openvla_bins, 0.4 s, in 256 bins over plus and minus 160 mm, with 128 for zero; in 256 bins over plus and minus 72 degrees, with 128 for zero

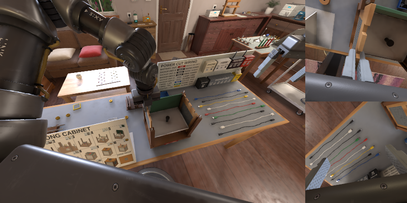R 450 -94 369, 0 64 77, -98 -16 13, 110. L -27 36 494, 1 65 76, 96 -21 17, 5. Base. Head 12 50. Camera 1456, 0 -64 -77

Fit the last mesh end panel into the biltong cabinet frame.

128 128 128 128 128 128 255 127 154 161 128 128 128 1 128 128 128 128 128
